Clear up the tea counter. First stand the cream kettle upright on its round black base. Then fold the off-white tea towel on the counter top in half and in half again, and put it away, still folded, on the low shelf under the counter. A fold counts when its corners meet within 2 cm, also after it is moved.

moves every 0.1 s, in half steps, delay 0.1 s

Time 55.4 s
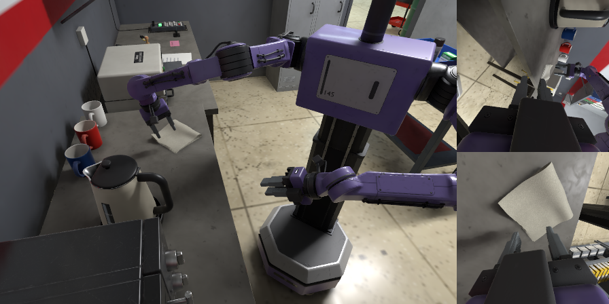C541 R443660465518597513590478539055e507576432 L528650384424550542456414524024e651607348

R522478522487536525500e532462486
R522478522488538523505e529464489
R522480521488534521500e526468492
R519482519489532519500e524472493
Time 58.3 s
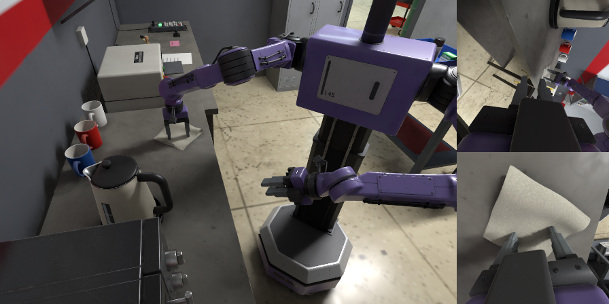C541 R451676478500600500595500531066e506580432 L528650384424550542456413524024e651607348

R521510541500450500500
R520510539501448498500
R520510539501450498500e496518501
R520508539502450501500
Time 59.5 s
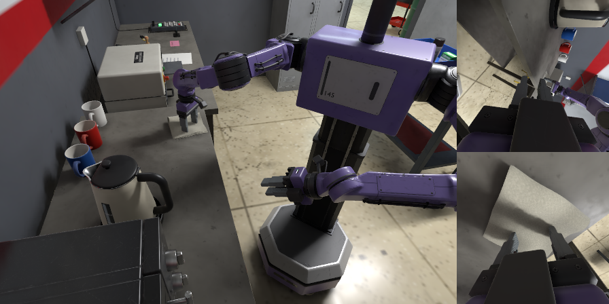C541 R461676496500600500539500592065e503585434 L528650384424550542456413524024e651607348

R520508539500450500500e492524506
R520508539500450500500e492526506
R521508537500450500500e491522507
R520508539500450500500e490526509
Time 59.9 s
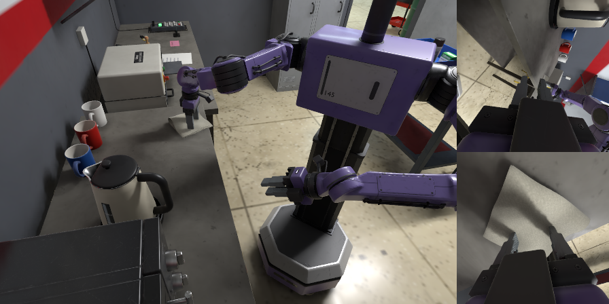C541 R464676502500600500512500599065e502588435 L528650384424550542456413524024e651606348

R520508539500450500500
R520508541501450498500
R521508541500450500500
R520506539500452500500
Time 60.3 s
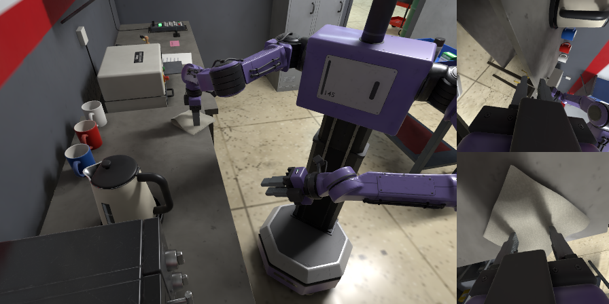C541 R467676508500600500484500599065e500592437 L528650384424550542456413524024e651607348

R517494531500464500500e493516508
R512478521e497502503
R509452512496496501500e497480501
R513432507491508501500
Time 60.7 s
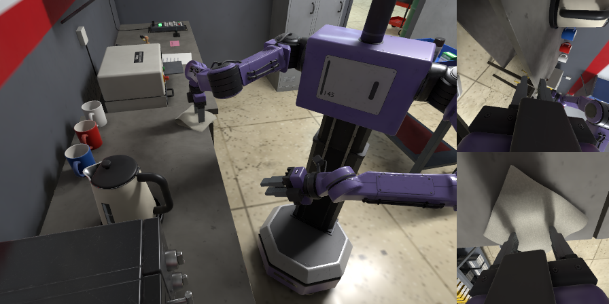C541 R470673512500600499469501595066e499593438 L528650384424550542456414525024e651607348

R520438505482520502500
R526458509475528504500
R530476512469534504500
R530486512467536503500
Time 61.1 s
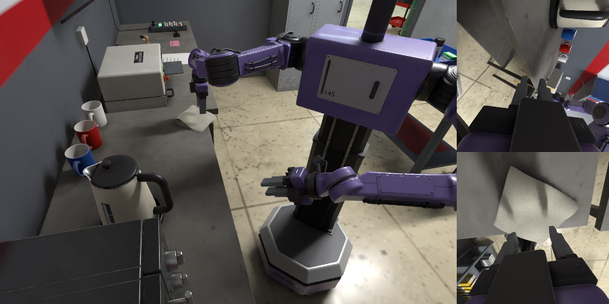C541 R473665513497599488482512598066e495583444 L528650384424550542456413524024e651606348

R528488512467538503500e462454565
R528488510469538504500
R530488512469538504500
R528488512469538504500
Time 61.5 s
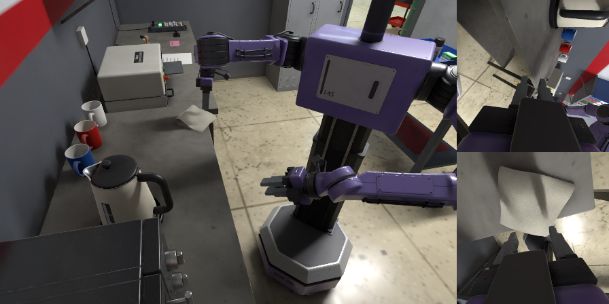C541 R478663515490595471503529596066e489575455 L528650384424550542456413524024e651606348

R528488512467538503500
R527488514467538503500
R527486514469538504500
R527488514469536504500
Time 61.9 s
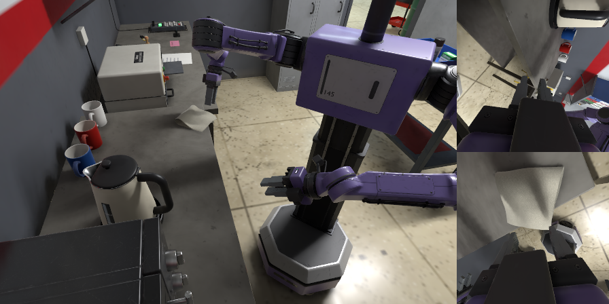C541 R483661517480588457522547586066e485569469 L528650384424550542456413525024e651606348

R527488514468536506500e490484588
R525494513466534507500
R523502514465534509500
R521512514464530513500
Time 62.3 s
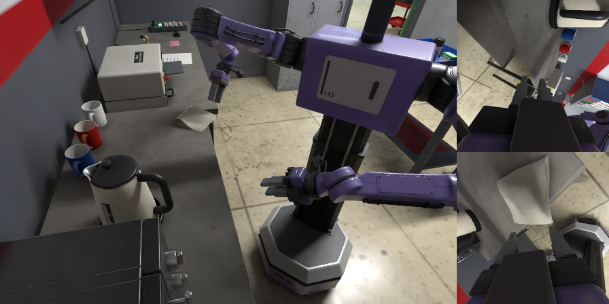C541 R487659520467578447536562569066e484566485 L528650384424550542456413524024e651607348

R519526513462528516500
R516536510463524521500
R511546510464520523500
R509554510463516527500
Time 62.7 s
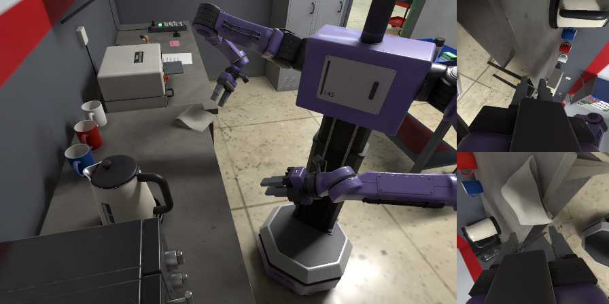C541 R489664522451561438537579549066e485571506 L528650384424550542456413525024e651607348

R508558507465514528500
R508560507464514530500
R508556507467514527500
R508550507471512524500
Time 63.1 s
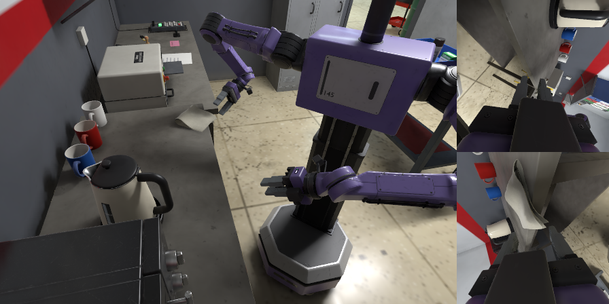C541 R490674523437538432525593528066e491586524 L528650384424550542456414525024e651607348

R507534505480508516500
hold
hold
hold
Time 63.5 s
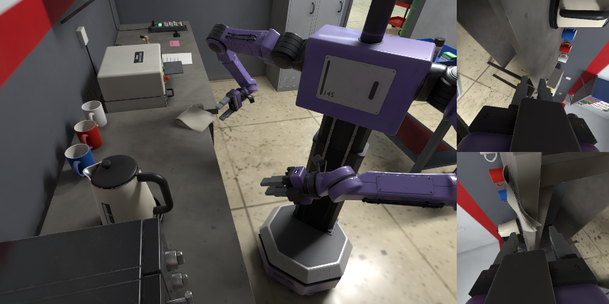C541 R491678523432527431519596519066e494594529 L528650384424550542456414525024e651607348

hold
R488504487503500499515
R475508474501500498519
R460508458500500500500
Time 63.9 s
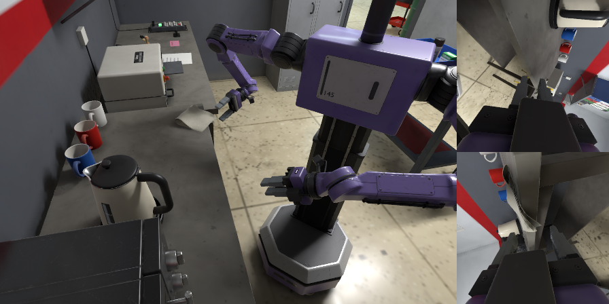C541 R490679522432528432520596520085e493593528 L528650384424550542456414525024e651607348

R451504447
R444500442
R446494443500500500489
R463476461
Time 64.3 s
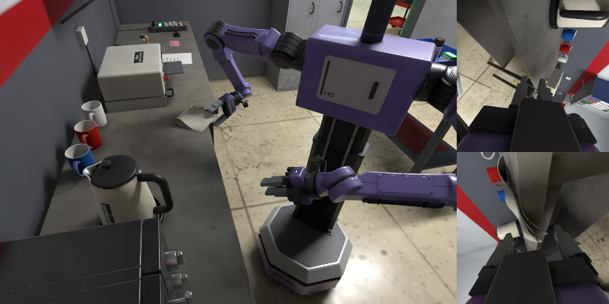C541 R481679513432527432519596519075e491589525 L528650384424550542456414525024e651607348

R483456481500500500491
R499444497
R505444504
R505460504500500500500
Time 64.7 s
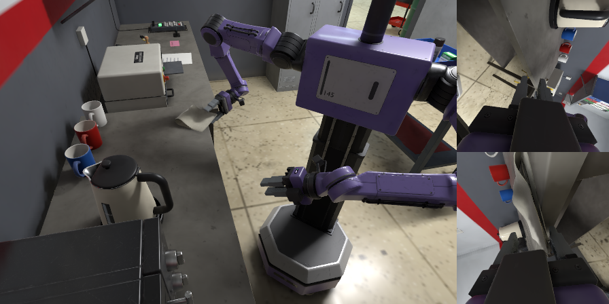C541 R479672511432528432520596520066e489582521 L528650384424550542456413525024e651607348

hold
hold
hold
hold
R500500500500500500460
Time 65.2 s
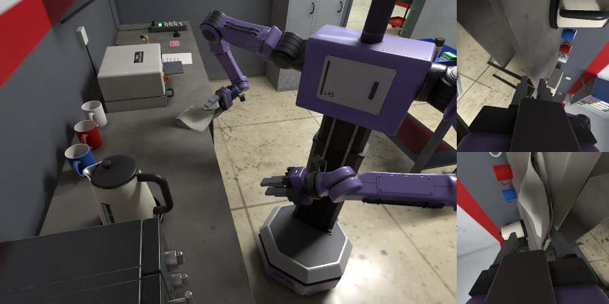C541 R479669511432528432520596520066e489580520 L528650384424550542456414525024e651607348

R500500500500500500460
R500500500500500500460
R500500500500500500469
hold
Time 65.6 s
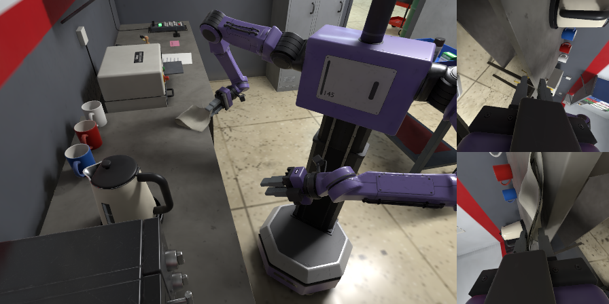C541 R479669511432528432520596520010e489580520 L528650384424550542456413525024e651607348

hold
hold
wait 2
R509488510500496500500
R522476521503494499500
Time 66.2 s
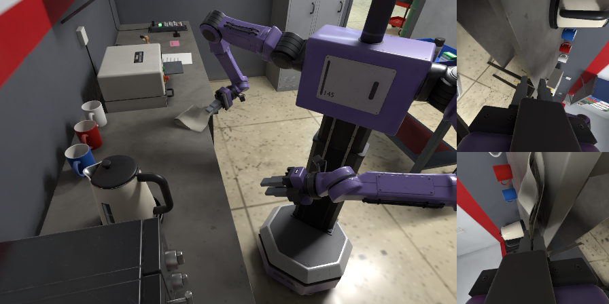C541 R479669512433528432520596520008e489580520 L528650384424550542456414525024e651607348

R544464539506488496500
R562460552506482494500
R580472562509478493500
R591490568509478493500
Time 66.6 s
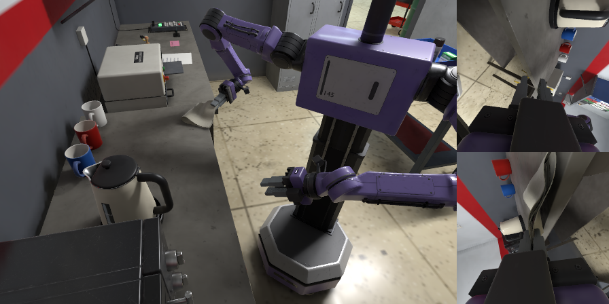C541 R488663519440533427521595525008e489578520 L528650384424550542456413524024e651607348

R597506568509478493500
R594512565509478493500
R579510553508482494500
R560508540508486496500
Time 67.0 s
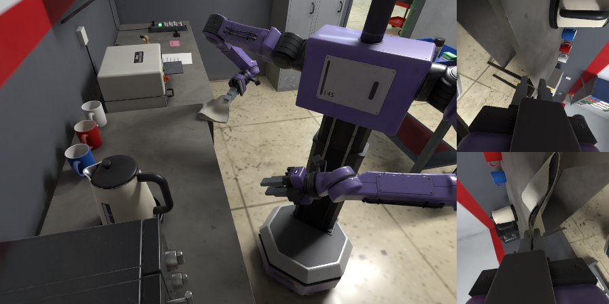C541 R504664530450539422521592532008e492585526 L528650384424550542456414525024e651607348

R535504521
R518502510
hold
hold
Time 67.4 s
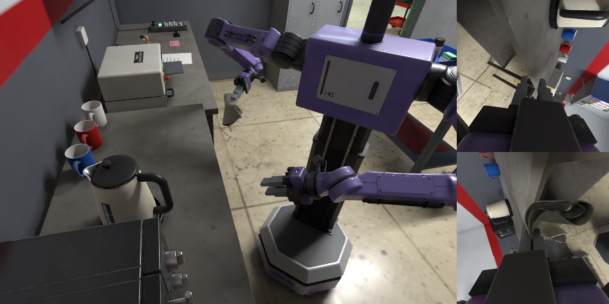C541 R508665532453541422521591535008e493588527 L528650384424550542456413525024e651607348

hold
hold
hold
R501504496
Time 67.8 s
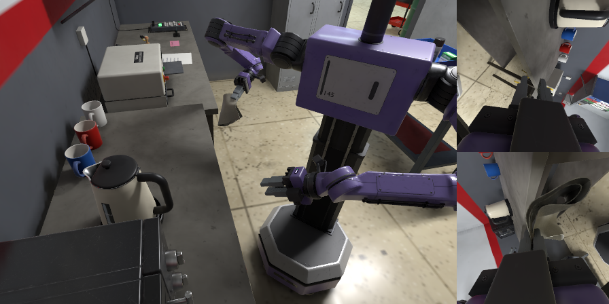C541 R508665533453541422521591535008e493588527 L528650384424550542456414525024e651607348

R505514491500502500500
R514532479500506500500
R525552466498508499500
R536572451497512501500
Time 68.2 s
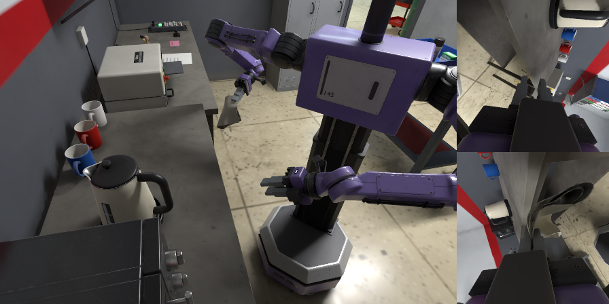C541 R510669530451540423521591534008e493590528 L528650384424550542456414525024e651607348

R546588436497514501500
R556598420499516502500e532564535
R563602405500516500500e545566541
R566598396500514500500e557566548
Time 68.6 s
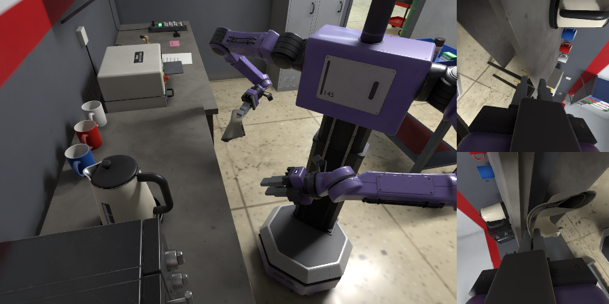C541 R518685518444538427523592531008e499601534 L528650384424550542456414525024e651607348

R563590388498514499500e571564552
R552580383497512501500e578560551
R539570382497510501500e586550551
R523558387e589540548
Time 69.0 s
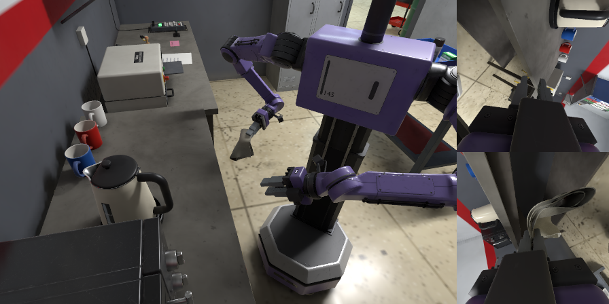C541 R527699499438537431525593527008e511611542 L528650384424550542456414525024e651606348

R505546400498504499500e592528547
R487536417499502502500e589518542
R471528437499502502500e587510537
R462522457499502502500e582504531
